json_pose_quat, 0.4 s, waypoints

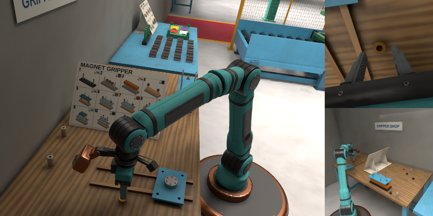R 649 480 65, 0 0 -100, 10 100 0, 48. Base. Camera 623 1075 745, -9 -85 -52, -99 4 11
{"arm": {"position": [0.649, 0.480, 0.065], "rotation": [0.002, -0.049, -0.999, 0.000], "gripper": 0.048}, "base": [0.000, 0.000, 0.000]}

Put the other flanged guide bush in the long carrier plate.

{"arm": {"position": [0.655, 0.479, 0.023]}}
